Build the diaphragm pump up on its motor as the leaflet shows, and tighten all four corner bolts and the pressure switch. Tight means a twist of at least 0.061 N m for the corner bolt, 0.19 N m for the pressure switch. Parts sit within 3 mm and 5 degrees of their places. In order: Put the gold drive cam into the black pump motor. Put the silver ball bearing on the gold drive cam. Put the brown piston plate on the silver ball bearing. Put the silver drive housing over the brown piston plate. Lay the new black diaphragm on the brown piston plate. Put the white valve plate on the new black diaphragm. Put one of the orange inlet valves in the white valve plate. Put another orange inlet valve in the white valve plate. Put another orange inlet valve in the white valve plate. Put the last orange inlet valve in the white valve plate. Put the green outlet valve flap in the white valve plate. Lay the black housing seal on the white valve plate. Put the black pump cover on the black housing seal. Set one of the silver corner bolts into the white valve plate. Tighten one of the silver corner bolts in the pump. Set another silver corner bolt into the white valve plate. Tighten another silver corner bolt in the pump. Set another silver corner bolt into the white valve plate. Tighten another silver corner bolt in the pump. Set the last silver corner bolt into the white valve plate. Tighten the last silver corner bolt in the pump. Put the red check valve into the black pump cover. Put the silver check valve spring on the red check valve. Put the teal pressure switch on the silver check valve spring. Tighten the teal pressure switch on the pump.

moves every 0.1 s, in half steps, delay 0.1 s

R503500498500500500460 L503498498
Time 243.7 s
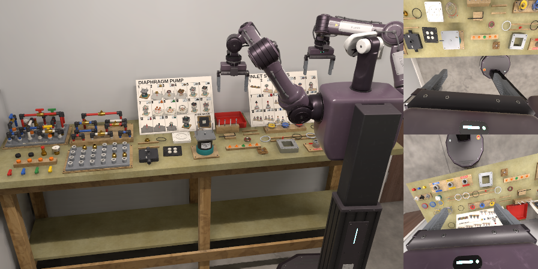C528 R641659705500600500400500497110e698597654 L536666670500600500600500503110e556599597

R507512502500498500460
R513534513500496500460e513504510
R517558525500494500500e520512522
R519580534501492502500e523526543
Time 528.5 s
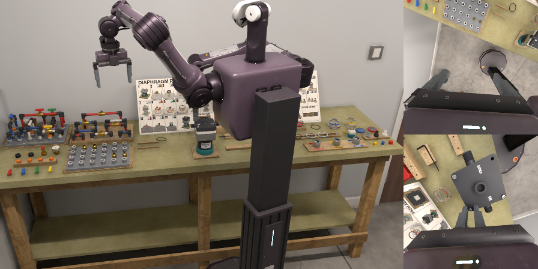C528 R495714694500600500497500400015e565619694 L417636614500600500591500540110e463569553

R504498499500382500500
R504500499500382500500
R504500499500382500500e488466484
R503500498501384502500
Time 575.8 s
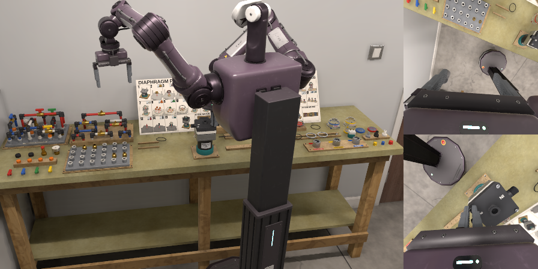C528 R517713677500600500426500568006e574595690 L417636614500600500591500540110e463569553

R504500499500618500500
R505500496500618500500
R505500496500618500500
R505500496498616501500e510530515
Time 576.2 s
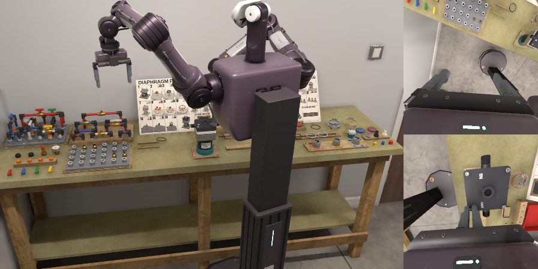C528 R517713677500600500508500600006e577602695 L416636614500600500591500540110e463569553

R505500496498616501500
R503500495500616500500
R503498495500618500500
R503498495498616501500e505530509
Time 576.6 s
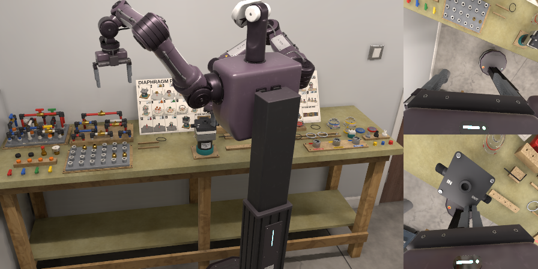C528 R517713677500600501583500556006e580609698 L417636614500600500591500540110e463569553

R503498495498616501500
R503498495498618501500
R502498493498616501500
R501498494498616501500e500512503
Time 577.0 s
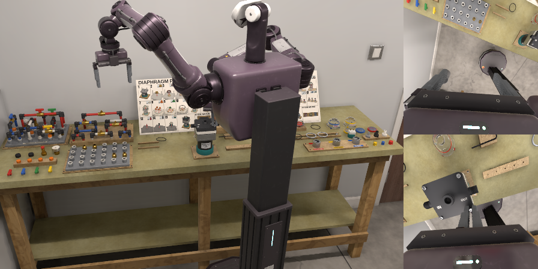C528 R517714677500600501595501470006e582616700 L417636614500600500591500540110e463569553

R501498494498616501500e497500500
R501498494498616501514e497502500
R502498496498618501508e500498500
R502498496498602501500
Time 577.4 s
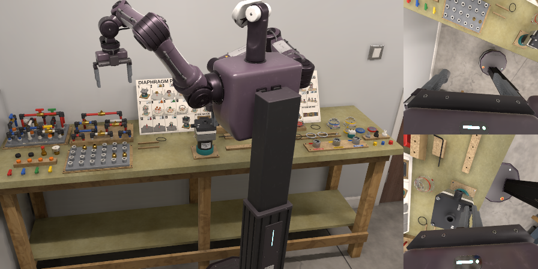C528 R518714677500600501536501407006e582616700 L417636614500600500591500540110e463569553

R502498496498520501500
R503498498500436500500e493484495
R503500500500400500500
R503500500500392500500e490470490
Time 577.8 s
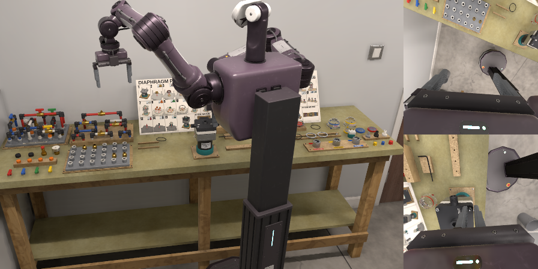C528 R518713677500600500539500408014e581614699 L417636614500600500591500540110e463569553

R502498499500392500500
R503498498500392500500
R503500498500392500500
R503500500500392500500
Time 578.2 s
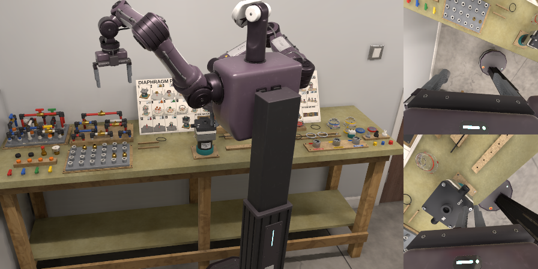C528 R517714677500600500594500467014e579608697 L417636614500600500591500540110e462569553

R502498499501392502500
R502498499501394502500
R503498498500394500500
R503498500500392500500e486470483
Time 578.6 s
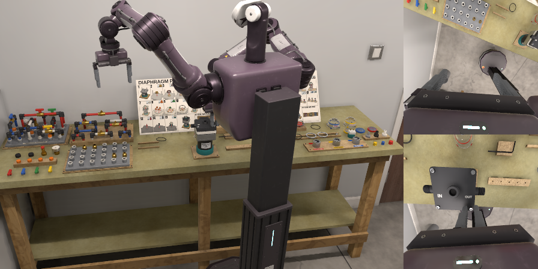C528 R517714677500600501588500547014e577603695 L417636614500600500591500540110e462569553

R503498500500392500500
R503498498500392500500
R503498498500394500500
R504498499500394500500e484470477
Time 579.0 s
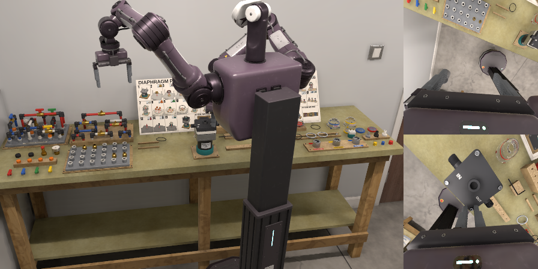C528 R517713676500600500525500597014e574596691 L417636614500600500591500540110e462569553

R503500500500392500500
R502500499500392500500
R503498500500392500500
R504498499500392500500e490486485
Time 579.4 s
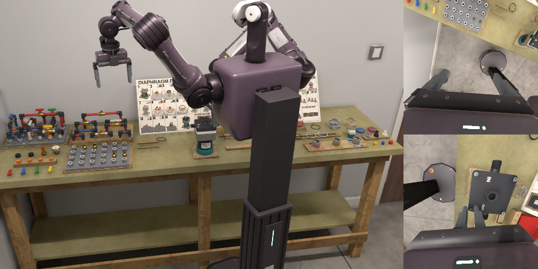C528 R517714676500600500446500584014e570590685 L417636614500600500591500540110e463569553

R504498499500394500500e498498497
R503500498500394500486e497500500
R502500499500392500500
R503500500500400500500
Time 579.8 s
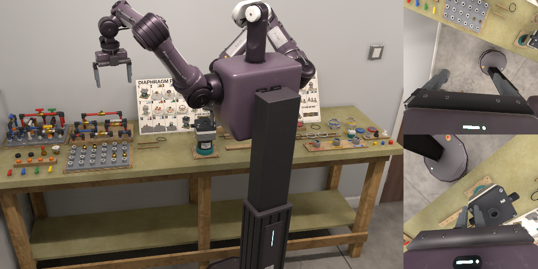C528 R517714676500600500402500518014e569588683 L417636614500600500591500540110e463569553

R502498499500438500500
R503498498
hold
hold
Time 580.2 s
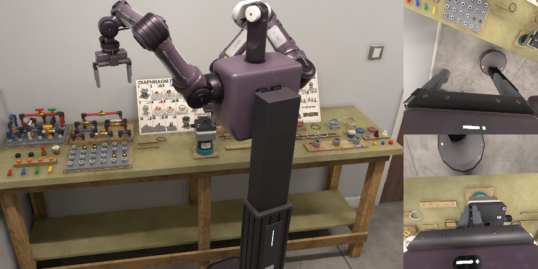C528 R518714677500600500402500480007e568587681 L417636614500600500591500540110e463569553

hold
hold
R503498498498550501500
R503498498498600501500
R503498498498616501500
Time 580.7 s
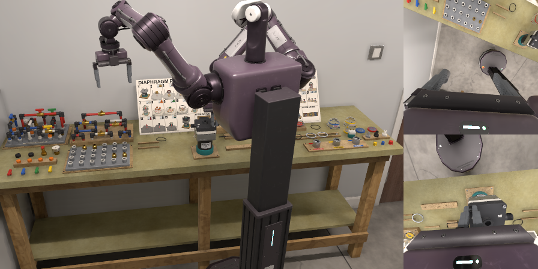C528 R517714677500600500400500506007e570589685 L417636614500600500591500540110e463569553

R503498498500618500500
R503498498500618500500
R503498498500616500500e517528525
R503498498498616501500
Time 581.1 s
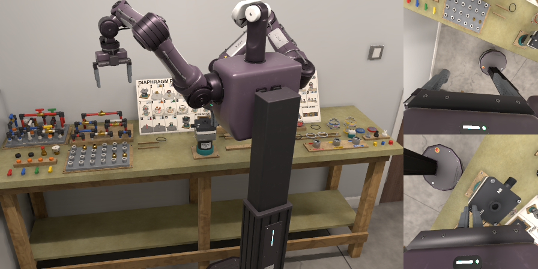C528 R517714677500600500443500582007e574596691 L417636614500600500591500540110e463569553

R503498498498618501500
R503498498500618500500e508530517
R503498498500616500500
R505498496500616500500
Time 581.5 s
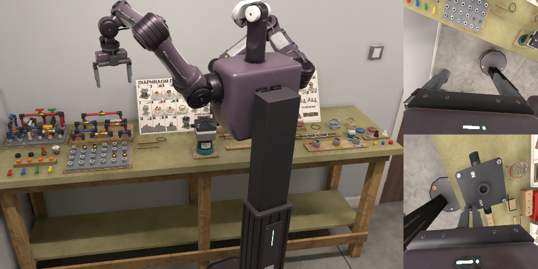C528 R517714677500600500528500596007e577603695 L417636614500600500591500540110e463569553

R505498496500618500500
R505498496498618501500e510530513
R505498496498616501500
R505498496500616500500
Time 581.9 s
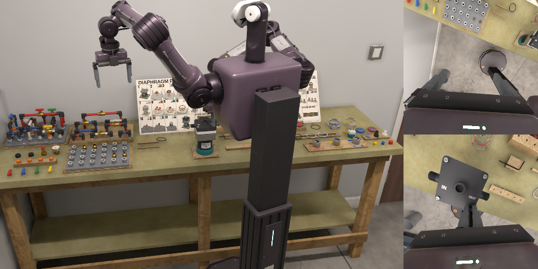C528 R517714677499600500593500538007e580610698 L417636614500600500591500540110e463569553

R503498495500618500500
R503498495498618501500e506526508
R503498495498616501500e504516505
R502498496497616500500e497504500
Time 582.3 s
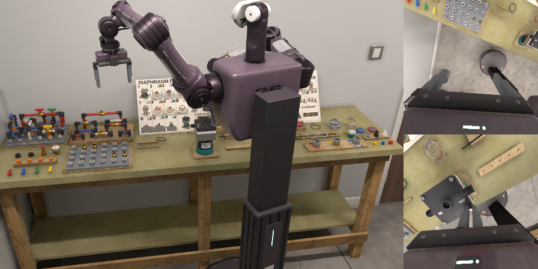C528 R517714677499600501587501451007e582616700 L417636614500600500591500540110e463569553

R502498496497616500514
R502498496498616501507e496500498
R502498496498602501500
R502498496500522500500e496492498
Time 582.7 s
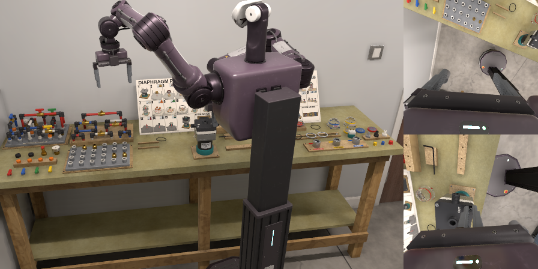C528 R518714677500600500518500402007e582616700 L417636614500600500591500540110e463569553

R502498499500436500500
R503498500500398500500
R503498500500392500500e494472492
R504498499500392500500
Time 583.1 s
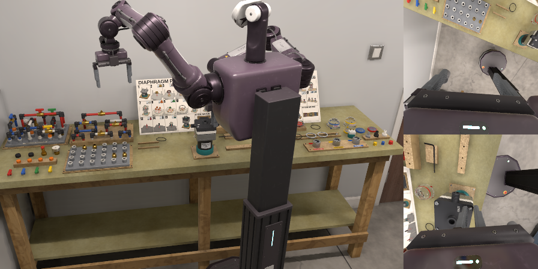C528 R517714677500600500559500419014e580611698 L417636614500600500591500540110e462569553

R503500498500392500500
R502500499500392500500
R502498499501392502500
R503498498501394502500
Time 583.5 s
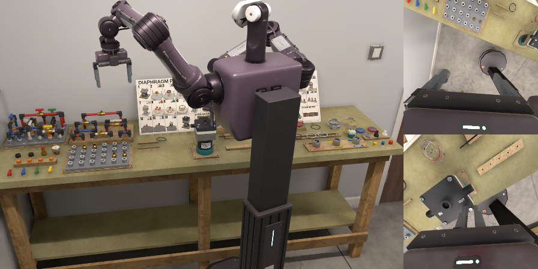C528 R517714677500600500599500488014e578606696 L417636614500600500591500540110e462569553

R503498498500394500500
R504498499500392500500
R503498500500392500500e485468481
R503500500500392500500
